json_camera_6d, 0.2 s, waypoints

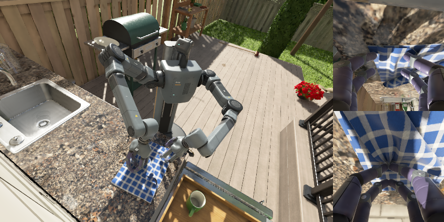R -175 304 854, -33 86 40, 86 45 -24, 0, tips 22 -8 176, 22 10 176, -22 6 177, -22 -6 177. L 4 249 952, -55 45 71, -43 57 -70, 61, tips 22 44 176, 22 -36 175, -22 -42 176, -22 42 176. Camera 864, 14 -71 -69
{"right": {"position": [-0.175, 0.304, 0.854], "rotation": [0.386, -0.262, 0.884, 0.861, 0.447, -0.244], "gripper": 0.000, "thumb": [0.022, -0.008, 0.176], "index": [0.022, 0.010, 0.176], "middle": [-0.022, 0.006, 0.177], "ring": [-0.022, -0.006, 0.177]}, "left": {"position": [0.004, 0.249, 0.952], "rotation": [0.716, 0.688, 0.120, -0.432, 0.570, -0.699], "gripper": 0.061, "thumb": [0.022, 0.044, 0.176], "index": [0.022, -0.036, 0.175], "middle": [-0.022, -0.042, 0.176], "ring": [-0.022, 0.042, 0.176]}}

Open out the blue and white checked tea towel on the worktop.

{"right": {"position": [-0.176, 0.306, 0.855], "rotation": [0.385, -0.262, 0.885, 0.861, 0.448, -0.242], "gripper": 0.000, "thumb": [0.022, 0.016, 0.163], "index": [0.022, -0.025, 0.155], "middle": [-0.022, -0.032, 0.153], "ring": [-0.022, 0.032, 0.153]}, "left": {"position": [0.004, 0.250, 0.956], "rotation": [0.715, 0.688, 0.123, -0.432, 0.573, -0.697], "gripper": 0.081, "thumb": [0.022, 0.046, 0.176], "index": [0.022, -0.054, 0.176], "middle": [-0.022, -0.045, 0.176], "ring": [-0.022, 0.044, 0.176]}}
